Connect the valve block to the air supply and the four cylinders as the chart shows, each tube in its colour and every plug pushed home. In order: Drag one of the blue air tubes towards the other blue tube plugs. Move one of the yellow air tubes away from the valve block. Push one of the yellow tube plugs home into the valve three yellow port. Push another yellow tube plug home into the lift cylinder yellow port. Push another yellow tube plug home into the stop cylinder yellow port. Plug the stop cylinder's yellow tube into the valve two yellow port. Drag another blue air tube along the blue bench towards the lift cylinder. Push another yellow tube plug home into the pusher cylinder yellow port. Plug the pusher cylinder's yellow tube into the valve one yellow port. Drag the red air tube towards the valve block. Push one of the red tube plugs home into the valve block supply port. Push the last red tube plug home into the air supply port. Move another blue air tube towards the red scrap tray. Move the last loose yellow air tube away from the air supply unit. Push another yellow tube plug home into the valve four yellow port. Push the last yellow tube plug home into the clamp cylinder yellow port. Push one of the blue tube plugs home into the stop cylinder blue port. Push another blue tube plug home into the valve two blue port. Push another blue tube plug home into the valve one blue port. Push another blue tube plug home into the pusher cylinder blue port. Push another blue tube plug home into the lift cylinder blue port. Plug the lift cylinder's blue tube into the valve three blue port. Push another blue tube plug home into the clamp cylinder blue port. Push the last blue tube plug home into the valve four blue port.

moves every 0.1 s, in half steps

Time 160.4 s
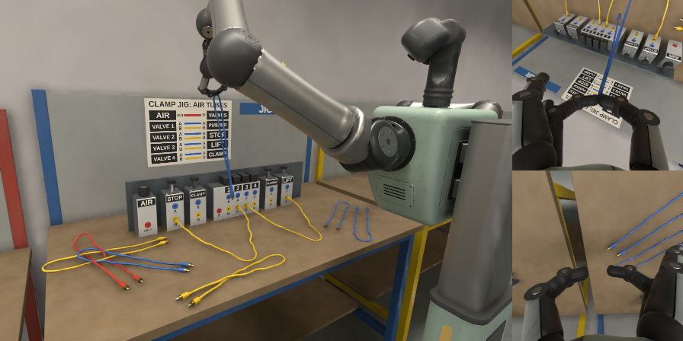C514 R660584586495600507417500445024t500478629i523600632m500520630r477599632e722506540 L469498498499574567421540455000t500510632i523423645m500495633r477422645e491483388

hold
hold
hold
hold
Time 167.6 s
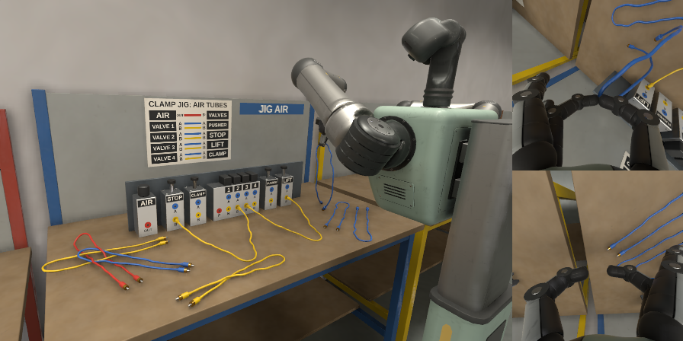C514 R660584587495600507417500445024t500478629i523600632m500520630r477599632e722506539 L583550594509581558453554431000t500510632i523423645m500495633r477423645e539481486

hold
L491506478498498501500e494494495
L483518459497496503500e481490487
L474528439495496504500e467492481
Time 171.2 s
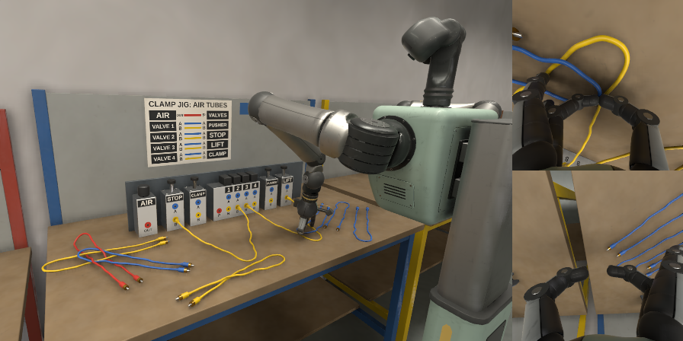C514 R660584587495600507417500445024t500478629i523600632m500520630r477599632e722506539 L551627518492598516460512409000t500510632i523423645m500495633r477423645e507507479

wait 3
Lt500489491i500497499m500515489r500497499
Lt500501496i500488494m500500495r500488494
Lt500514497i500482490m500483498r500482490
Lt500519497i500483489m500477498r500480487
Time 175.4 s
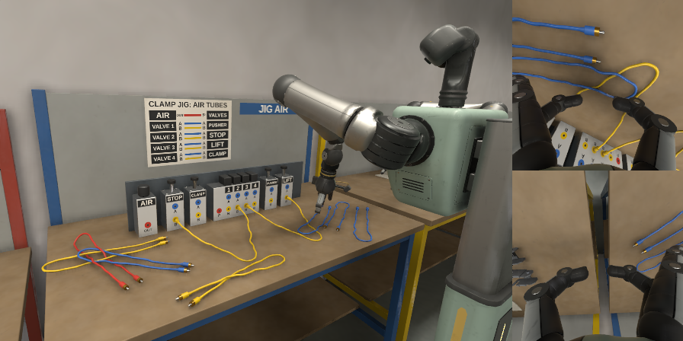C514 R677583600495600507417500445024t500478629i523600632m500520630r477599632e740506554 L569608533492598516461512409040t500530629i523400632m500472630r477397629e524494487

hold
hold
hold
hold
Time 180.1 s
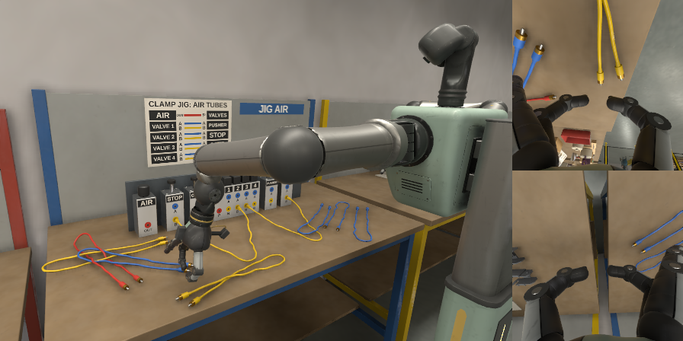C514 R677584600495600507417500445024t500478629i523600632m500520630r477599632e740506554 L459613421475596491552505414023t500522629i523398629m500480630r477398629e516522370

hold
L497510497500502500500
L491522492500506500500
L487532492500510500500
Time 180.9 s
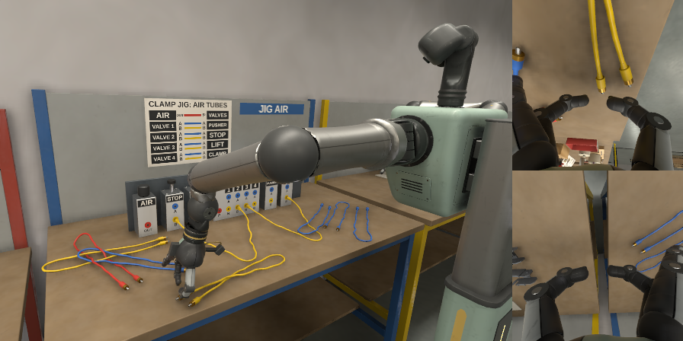C514 R677584600495600507417500445024t500478629i523600632m500520630r477599632e740506554 L455625419475596493544505410023t500522629i523398629m500480630r477398629e515522372

L501526497
L502520499
L502514499
hold
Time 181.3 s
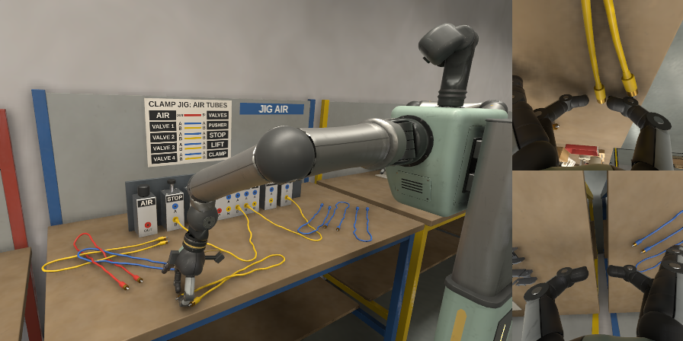C514 R677584600495600507417500445024t500478629i523600632m500520630r477599632e740506554 L455630419474596493543505410023t500522629i523398629m500480630r477398629e513523373

L502500499
L502498506500490500500
L502500512500482500500
L504500518500478500500
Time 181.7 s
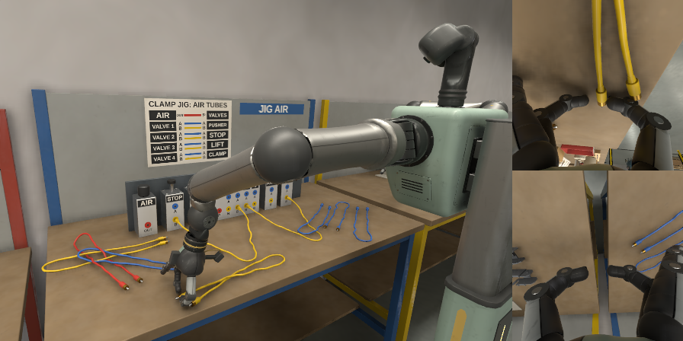C514 R677584600495600507417500445024t500478629i523600632m500520630r477599632e740506554 L455630420475596491549505413023t500522629i523398629m500480630r477398629e512523375

L504500520502476499500
L504500518502474499500
L504500518500476500500
L503502516500480500500
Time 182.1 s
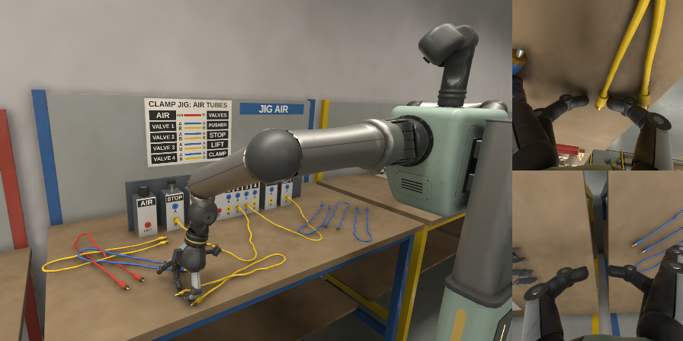C514 R677584600495600507417500445024t500478629i523600632m500520630r477599632e740506554 L455630424477597487565505424023t500522628i523398629m500480630r477398629e509525380

L502504512500484500500
L502504506500490500500t500500501
hold
Lt500501502
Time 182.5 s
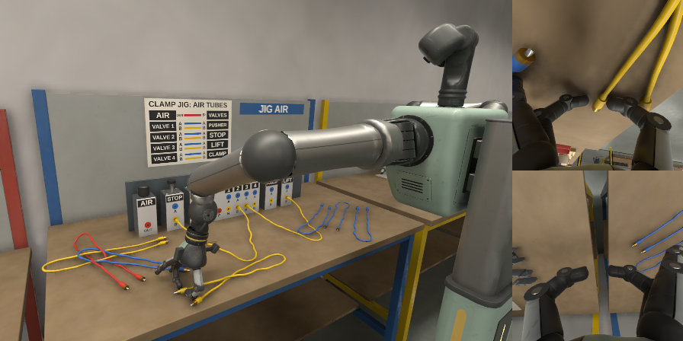C514 R677584600495600507417500445024t500478629i523600632m500520630r477599632e740506554 L456630426478597485571505429023t500521628i523398629m500480630r477398629e507525383

hold
hold
hold
hold
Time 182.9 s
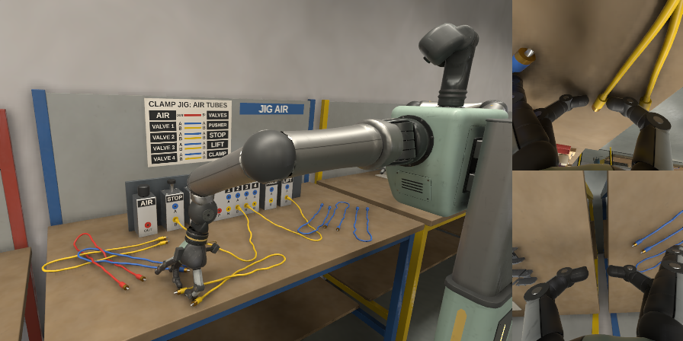C514 R677584600495600507417500445024t500478629i523600632m500520630r477599632e740506554 L456630426478597485571505429023t500521628i523398629m500480630r477398629e507525383

Lt500502502
Lt500500502m500502500
L503504501t500496501m500505500
L505504503
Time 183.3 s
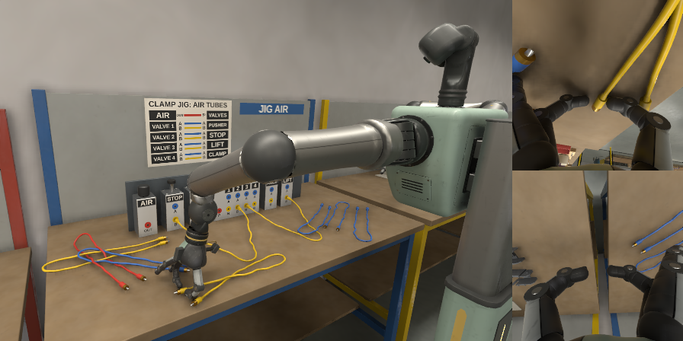C514 R677584600495600507417500445024t500478629i523600632m500520630r477599632e740505554 L456630426479597485571505429021t500521628i523398629m500482630r477398629e507525383

Lm500505500
L503504501t500497501m500505500
Lm500505500
Lt500500501m500505500
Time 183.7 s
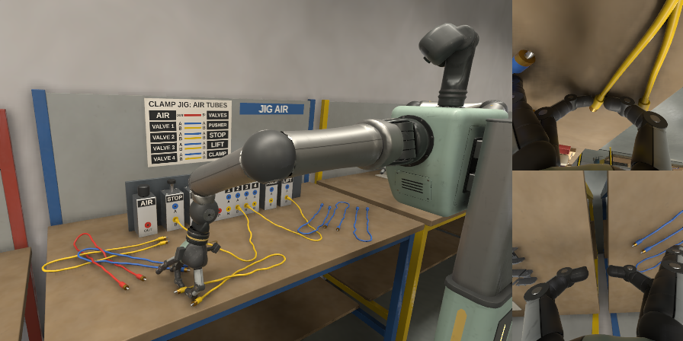C514 R677584600495600507417500445024t500478629i523600632m500520630r477599632e740505554 L456630426479597485571505429012t500517628i523398629m500487631r477398629e507525383

Lt500495497i500502502m500511493r500501501
Lt500487492i500504504m500522484r500503503
Lt500481488i500506505m500529476r500505504
Li500506505m500527478r500506505
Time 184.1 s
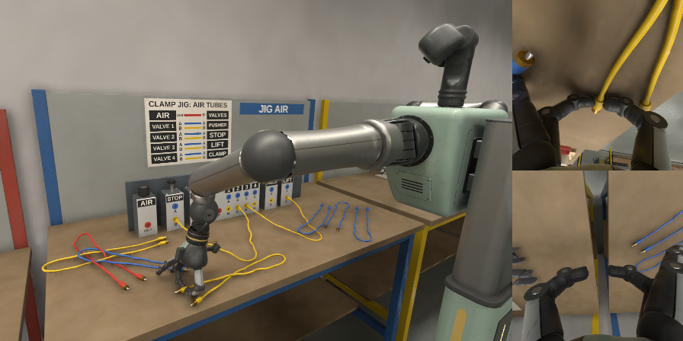C514 R677584601495600507417500445024t500478629i523600632m500520630r477599632e740505554 L456631427478597486571505429007t500515626i523399631m500490629r477400631e507525383

Li500506505r500506505
Lt500483490i500506505m500528478r500506505
Lr500507505
Lt500483490i500506505r500507504
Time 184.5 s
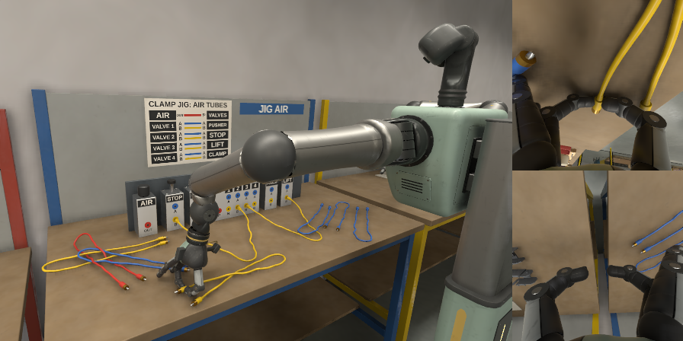C514 R677584600495600507417500445024t500478629i523600632m500520630r477599632e740506554 L456631427478597486571506429006t500514626i523401632m500490630r477407636e507525382

Li500496497m500529477r500496497
Li500493494r500487490
Li500490491r500487490
Li500491491r500492493
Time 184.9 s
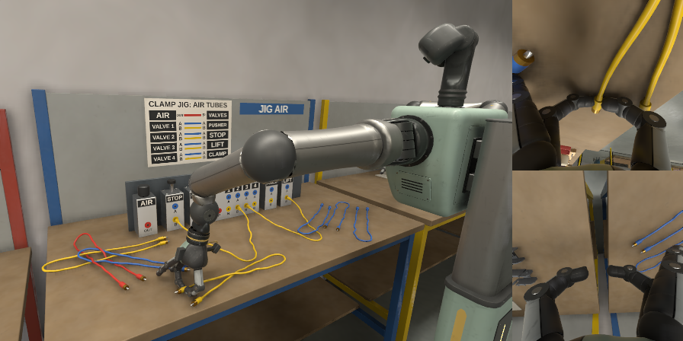C514 R677584600495600507417500445024t500478629i523600632m500520630r477599632e740506554 L456631427478597486571506429006t500514626i523396628m500490630r477400631e507525383

Li500498499
Li500503503
Li500505505
hold
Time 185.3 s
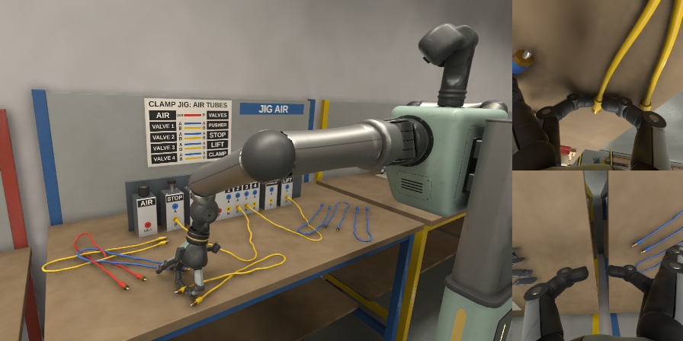C514 R677584601495600507417500445024t500478629i523600632m500520630r477599632e740506554 L456631427478597486571506429006t500514626i523394626m500490630r477397628e507525383

hold
hold
hold
hold
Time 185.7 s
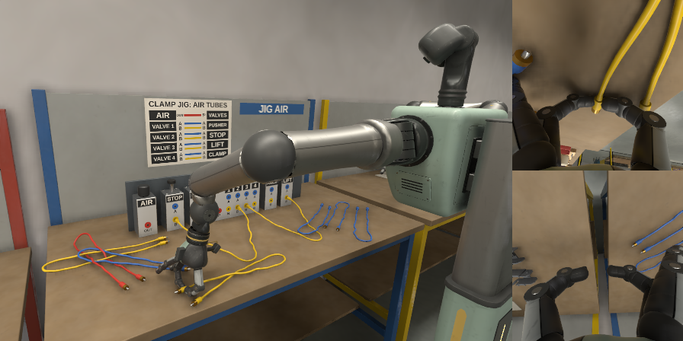C514 R677584600495600507417500445024t500478629i523600632m500520630r477599632e740506554 L456631427478597486571506429006t500514626i523395627m500490630r477397628e507525383

hold
L500480500500502500500
L497456505501506502500
L487436531503522503500
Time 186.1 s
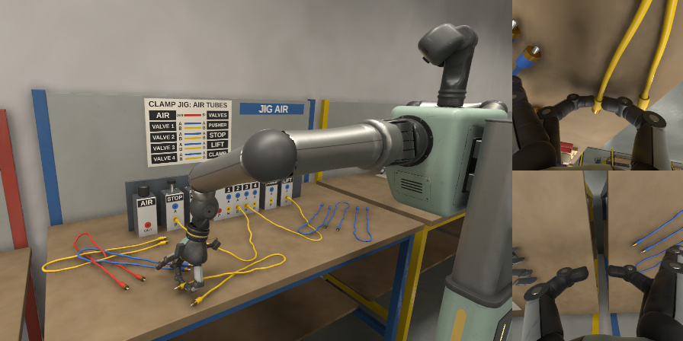C514 R677584600495600507417500445024t500478629i523600632m500520630r477599632e740506554 L456627427477596487569506428006t500514627i523397628m500490630r477397628e508525381

L479428559506538505500
L474430577508548506500
L475438586509552508500
L480446595510552505500
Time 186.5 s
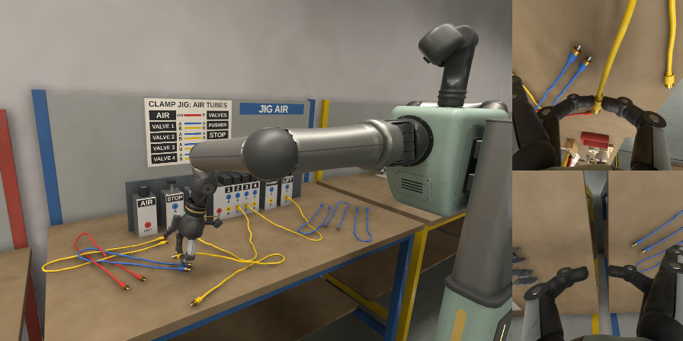C514 R677584601495600507417500445024t500478629i523600632m500520630r477599632e740506554 L450612443471596501541513410006t500514627i523397629m500490630r477397628e508524382

L490454600509550503500
L498464606509548503500
L504472606507546502500
L513476609506544500500
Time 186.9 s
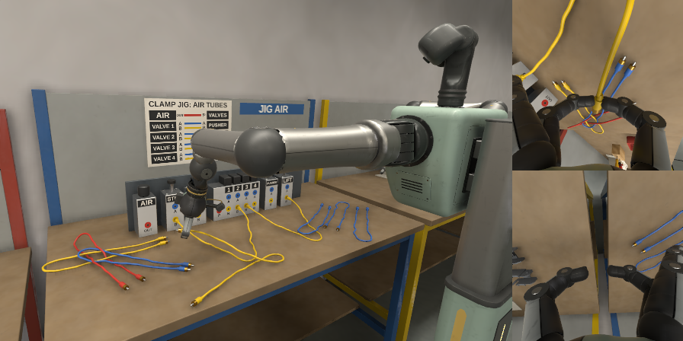C514 R677584600495600507417500445024t500478629i523600632m500520630r477599632e740506554 L449604466473595517506519402006t500514627i523397629m500490630r477397628e503524390

L521480607506540500500
L531484605506540500500
L540488601506540498500e478498557
L552490599506542498500e482496556
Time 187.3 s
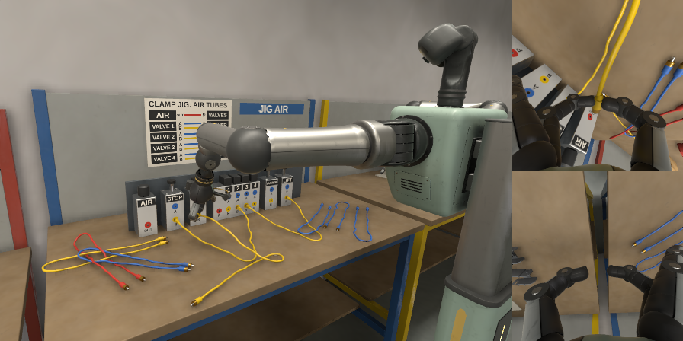C514 R677584601495600507417500445024t500478629i523600632m500520630r477599632e740506554 L454601487479594527480523405006t500514627i523397629m500490630r477397628e498525402

L559492595506540498500e487498552
L570496589506538498500
L575498583504538499500
L577500578504536499500
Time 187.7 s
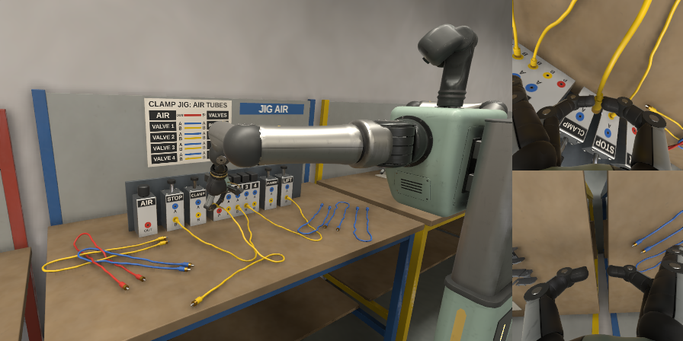C514 R677584601495600507417500445024t500478629i523600632m500520630r477599632e740506554 L470600510491593536450527418006t500514627i523397629m500490630r477397628e496525413

L577500578503534497500
L581500577503532497500
L583502577503530497500e496502568
L583506570503524497500e498502568
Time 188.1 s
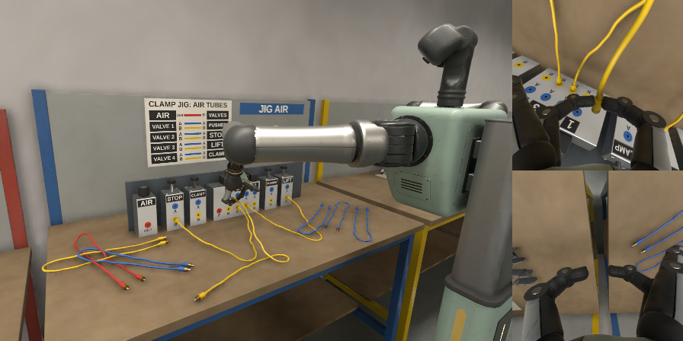C514 R677584601495600507417500445024t500478629i523600632m500520630r477599632e740506554 L485601525501592538434529431006t500514627i523397629m500490630r477397628e494526426

L587510569503522497500e502508566
L589512564502518499500e505510568
L591512562502514499500
L591512562501512497500
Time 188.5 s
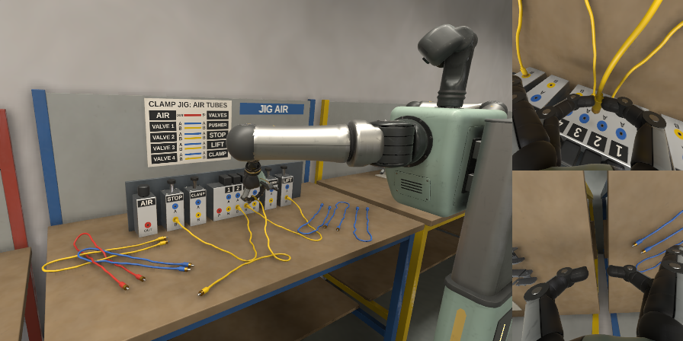C514 R677584601495600507417500445024t500478629i523600632m500520630r477599632e740506554 L506604542508592539424531443006t500514627i523397629m500490630r477397628e495528440

L591514562501512497500
L589520562500510500500
L583524562500510500500
L571534566499508498500e533514584
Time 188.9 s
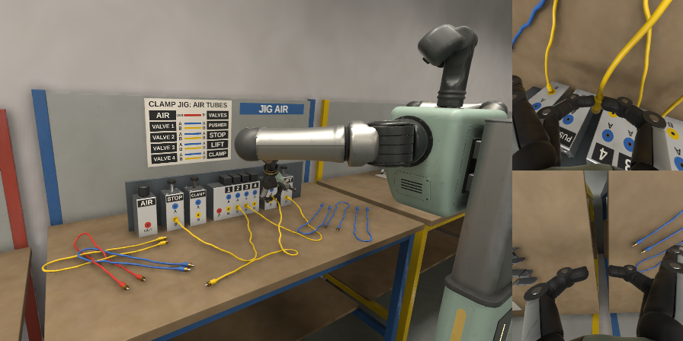C514 R677584601495600507417500445024t500478629i523600632m500520630r477599632e740506554 L526608556513592538419532450006t500514627i523397629m500490630r477397628e500532458

L557544566499506496500
L529548558499504498500
L504550547499502498500
L490538535
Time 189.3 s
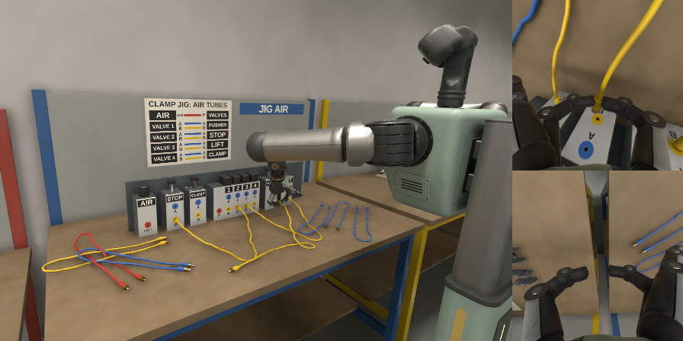C514 R678584601495600507417500445024t500478629i523600632m500520630r477599632e740506554 L533619570516592536418532452006t500514627i523397629m500490630r477397628e507536472

L488526521
L492510507
L497502499
hold
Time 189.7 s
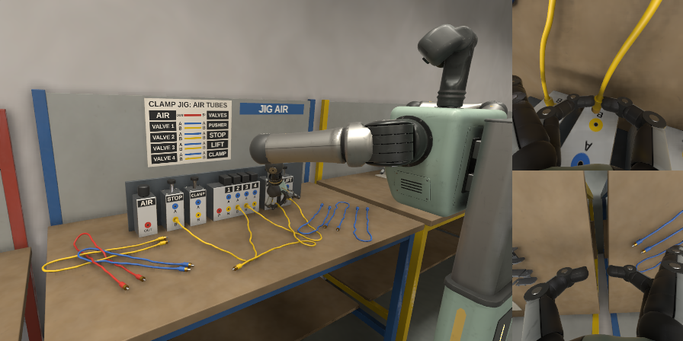C514 R677584601495600507417500445024t500478629i523600632m500520630r477599632e740506554 L532623573516592536418533452006t500514627i523397629m500490630r477397628e509538475

hold
hold
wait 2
L498498494
hold
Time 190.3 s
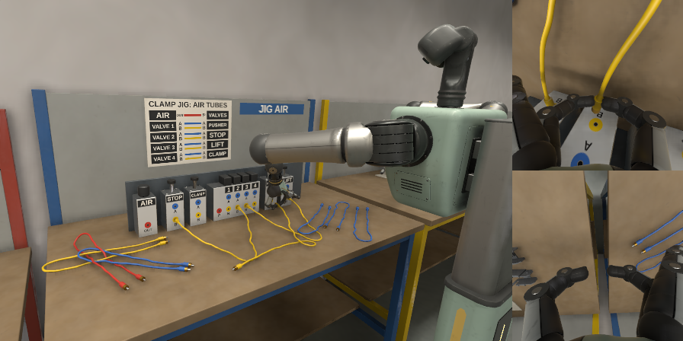C514 R677584601495600507417500445024t500478629i523600632m500520630r477599632e740506554 L532623573516592536418533452006t500514627i523397629m500490630r477397628e509538475

hold
L499498498
hold
L499498498
L496494501504496505500
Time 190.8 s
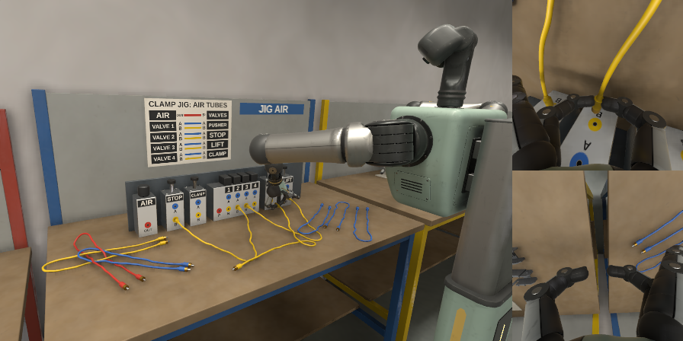C514 R677584601495600507417500445024t500478629i523600632m500520630r477599632e740506554 L531623573515592536418532452006t500514627i523397629m500490630r477397628e509538475

L492492507508492506500
L489494512508492504500
L488498514
L489498518
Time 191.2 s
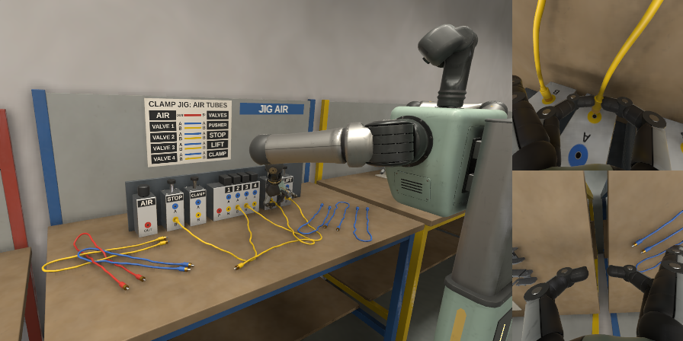C514 R677584601495600507417500445024t500478629i523600632m500520630r477599632e740506554 L529622576511591540420532450006t500514627i523397629m500490630r477397628e509538475

L490498516
L490498509
L493498504
L497496503
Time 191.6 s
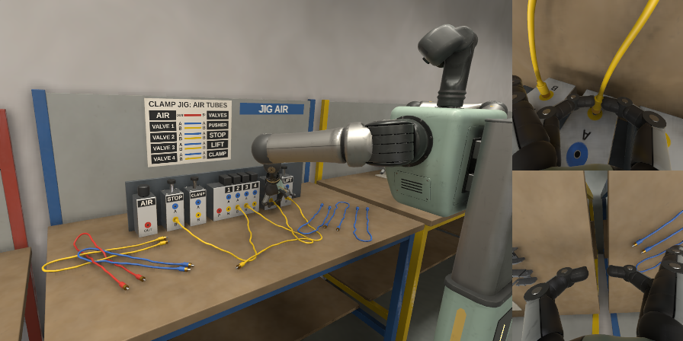C514 R677584601495600507417500445024t500478629i523600632m500520630r477599632e740506554 L527622578511591540420532450006t500514627i523397629m500490630r477397628e511538477

hold
hold
L497494503491498492500
L497490505483496486500
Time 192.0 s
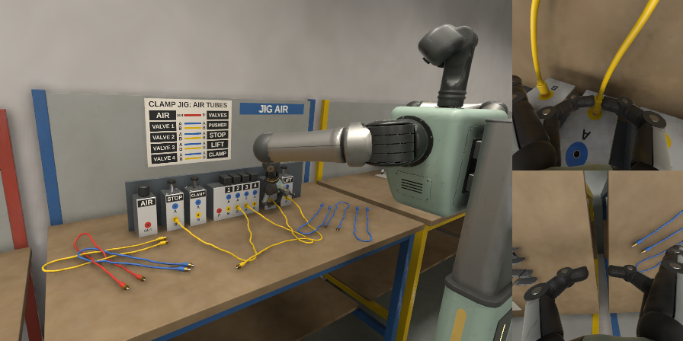C514 R677584600495600507417500445024t500478629i523600632m500520630r477599632e740506554 L527622578514592536421532448006t500514627i523397629m500490630r477397628e512538479

L496490508487496492500
L493494511
L490496514r500502502
L488496516r500504505
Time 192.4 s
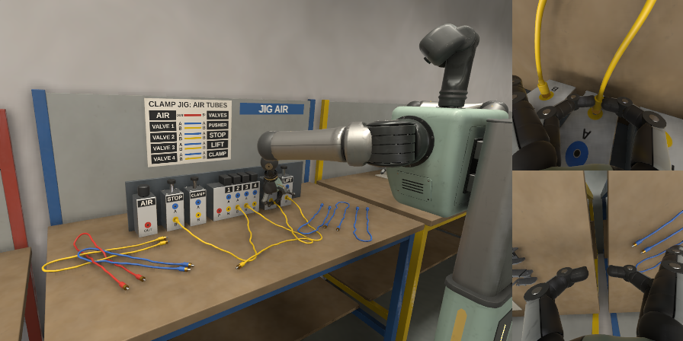C514 R678584600495600507417500445024t500478629i523600632m500520630r477599632e740506554 L527622578516593533420532448006t500514627i523397629m500490630r477396628e515537483

L487494519r500506506
L486494521
hold
hold
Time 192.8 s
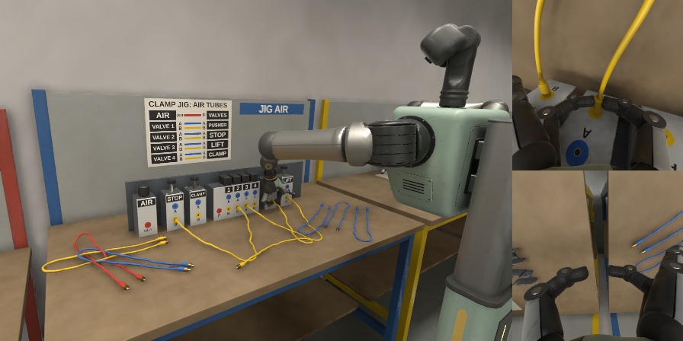C514 R678584600495600508417500445024t500478629i523600632m500520630r477599632e740506554 L527621579517593533420532450006t500514627i523397629m500490630r477397629e516537483

hold
L484496524
L481496527
L481494527
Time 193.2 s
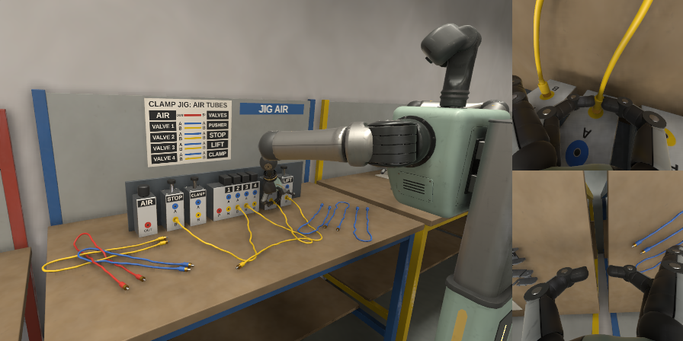C514 R678584600495600508417500445024t500478629i523600632m500520630r477599632e739505554 L527621579517593533419533451006t500514627i523397629m500490630r477397629e516537484

L481494527
hold
hold
L480496529
L479496532
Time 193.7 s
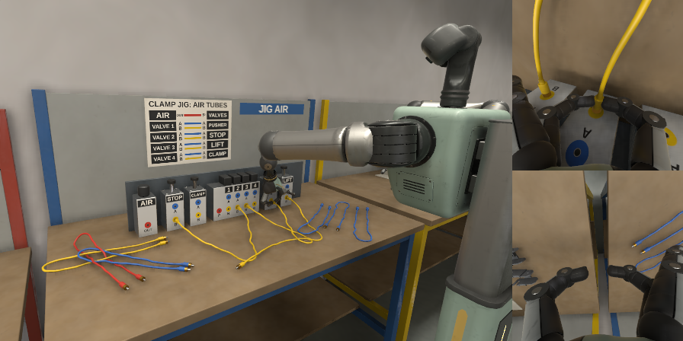C514 R678583600495600508417500445024t500478629i523600632m500520630r477599632e739506554 L527621579517593533419533452006t500514627i523397629m500490630r477397629e516537484

hold
hold
L478496530495484497500
hold
hold
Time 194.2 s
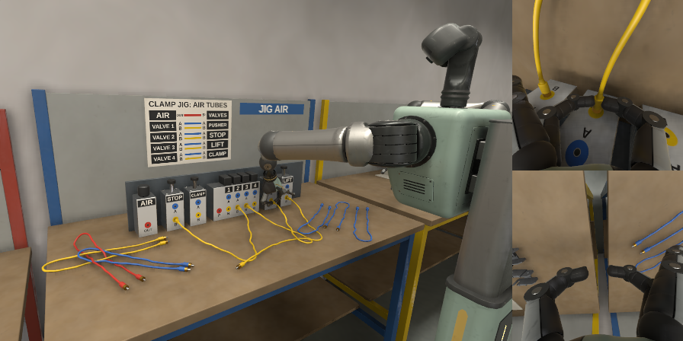C514 R678583600495600508417500445024t500478629i523600632m500520630r477599632e739506554 L527622579518593534419533452006t500514627i523397629m500490630r477397629e516537484

L496494508
L513494488
L522498476496486499500
L524496471499488503500r500495495e485500478
